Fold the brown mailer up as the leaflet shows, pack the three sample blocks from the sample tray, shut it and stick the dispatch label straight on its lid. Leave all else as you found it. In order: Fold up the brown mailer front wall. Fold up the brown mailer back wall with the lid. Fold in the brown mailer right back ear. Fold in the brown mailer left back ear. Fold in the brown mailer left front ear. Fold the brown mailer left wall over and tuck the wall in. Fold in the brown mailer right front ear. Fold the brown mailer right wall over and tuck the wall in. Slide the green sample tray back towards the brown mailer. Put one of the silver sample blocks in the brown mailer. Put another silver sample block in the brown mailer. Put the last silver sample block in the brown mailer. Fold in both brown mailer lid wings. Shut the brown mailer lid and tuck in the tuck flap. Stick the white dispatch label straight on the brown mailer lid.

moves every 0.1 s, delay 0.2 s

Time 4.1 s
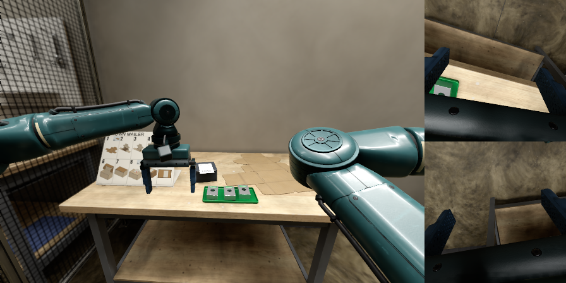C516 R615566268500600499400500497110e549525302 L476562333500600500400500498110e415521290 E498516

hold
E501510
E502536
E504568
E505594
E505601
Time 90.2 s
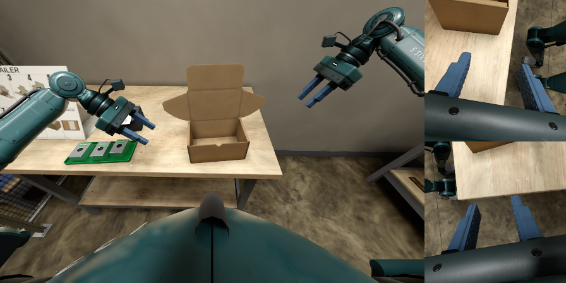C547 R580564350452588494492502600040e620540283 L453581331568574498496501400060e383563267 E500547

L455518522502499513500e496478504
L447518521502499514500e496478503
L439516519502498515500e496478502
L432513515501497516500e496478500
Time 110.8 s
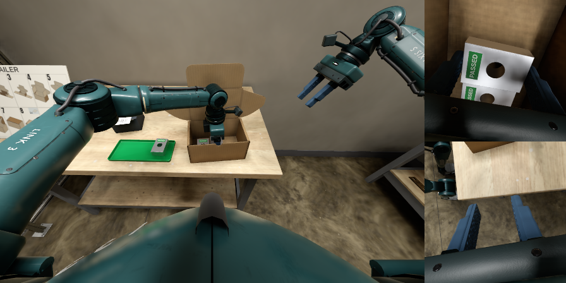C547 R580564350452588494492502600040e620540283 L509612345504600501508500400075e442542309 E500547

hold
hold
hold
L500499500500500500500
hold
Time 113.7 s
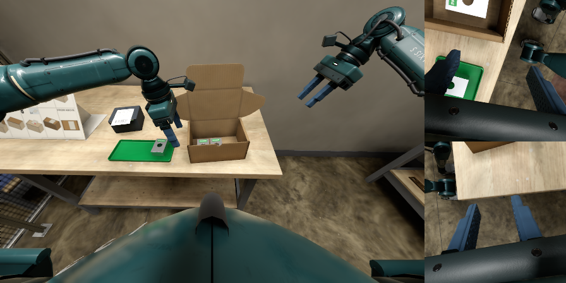C547 R580564350452588494492502600040e620540283 L472580329524597496510493401085e394533288 E500547

L461514518503502498500
L467520526504511504500
L473524532506518509500
L484519524504514507500
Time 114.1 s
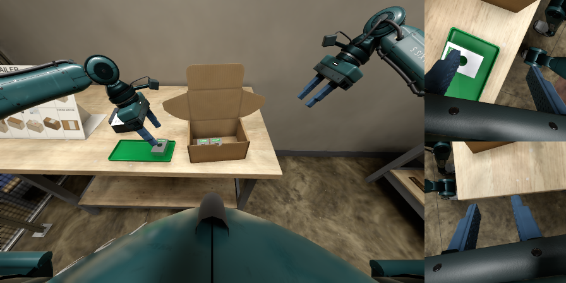C547 R580564350452588494492502600040e620540283 L454585335531595500512496401085e387537280 E500547

L494508510502506503500
hold
hold
hold
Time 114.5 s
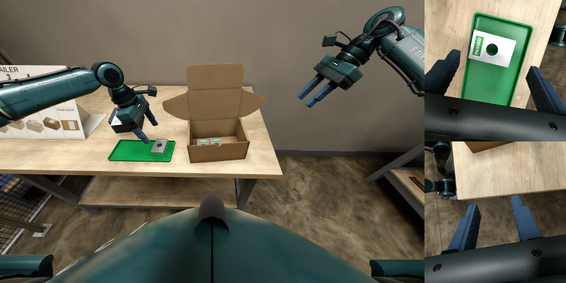C547 R580564350452588494492502600040e620540283 L448591343524597500496501400085e390538284 E500547

hold
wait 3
L504516501500501500508
L507532502500502500500e505509505
L506537502
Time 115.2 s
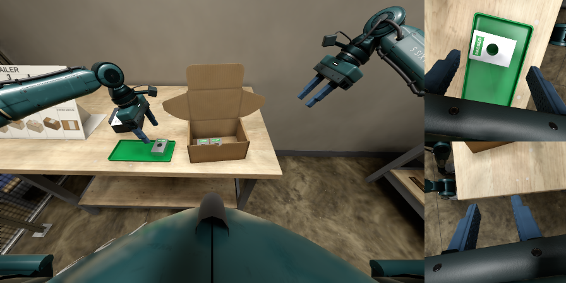C547 R580564350452588494492502600040e620540283 L448592343524597500496501400085e390539284 E500547

L504533502500501500500
L502529501
L501523500
L500513500
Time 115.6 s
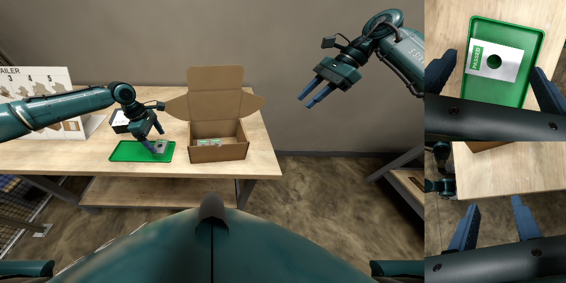C547 R580565350452588494492502600040e620541283 L451608344524597499494500400093e392545286 E500547

L500504500
hold
hold
L499500500500500500460
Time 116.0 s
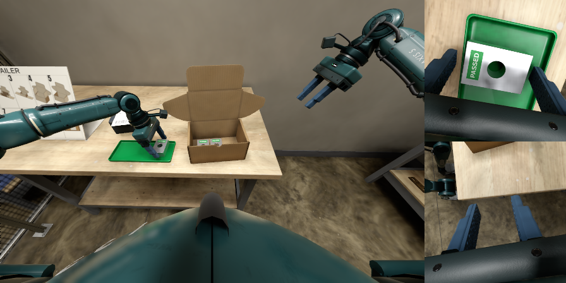C547 R580564350452588494492502600040e620541283 L451613344524597499494501400093e393547286 E500547

L500500500500500500460
L500500500500500500460
L500500500500500500460
L500500500500500500460
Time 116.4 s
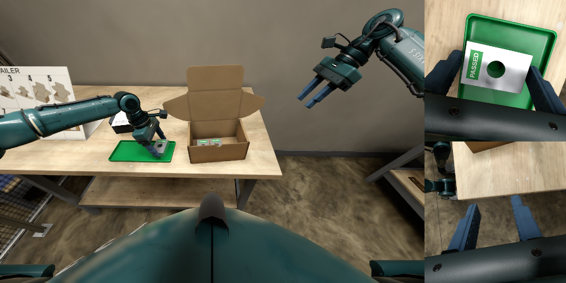C547 R580564350452588494492502600040e620541283 L451613344524597499494501400075e393547286 E500547

L500500500500500500490
L500497500500500500490
L500485500500500500490
L501471499
L507465491502501494500
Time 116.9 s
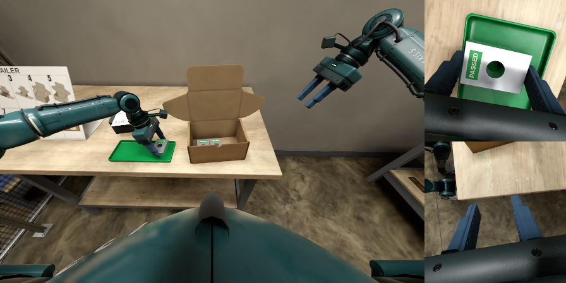C547 R580564350452588494492502600040e620541283 L451612344524597499494500400075e393547286 E500547

L513465481504503488500
L518466472506504483500e478494474
L524467469506505481500e478497471
L529470475505504485500e488498483
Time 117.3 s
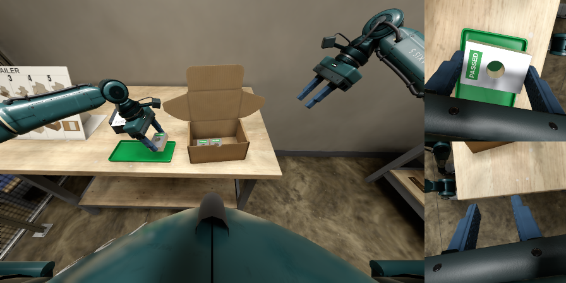C547 R580564350452588494492502600040e620541283 L456595337538592503491508401075e386542278 E500547

L532473485503503493500e501494502
L536477498501501503500e516489524
L540480508500500511500e532484540
L542481514499499515500e545477547
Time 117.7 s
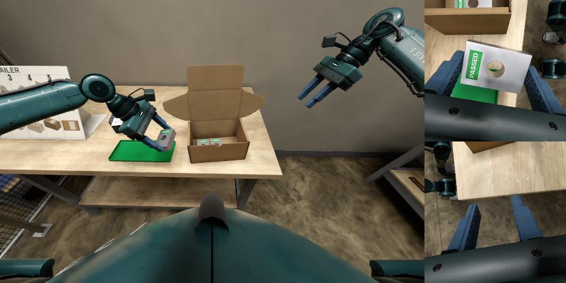C547 R580564350452588494492502600040e620540283 L469583330548588506488514402075e386539279 E500547

L542483516499498516500
L542486517499498515500
L542490516499497513500
L543498514498495508500
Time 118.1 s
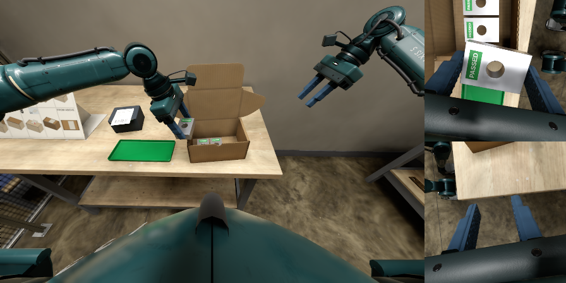C547 R580563350452588494492502600040e620540283 L488576336526596505487508401075e408529298 E500547

L544507512498493503500
L546515511498492499500
L547520511498491497500e542508511
L547522511498490496500
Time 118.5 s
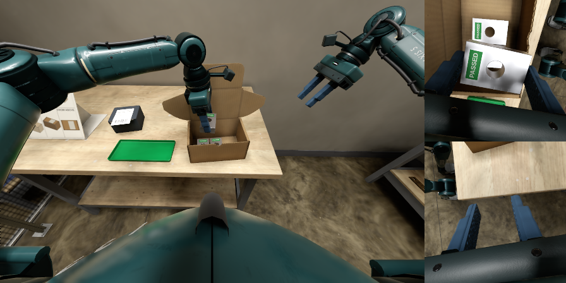C547 R580563350452588494492502600040e620540283 L504577341519598503495504400075e425527305 E500547

L543521511498491496500
L527513507499494497500
L509504502500498498500
hold
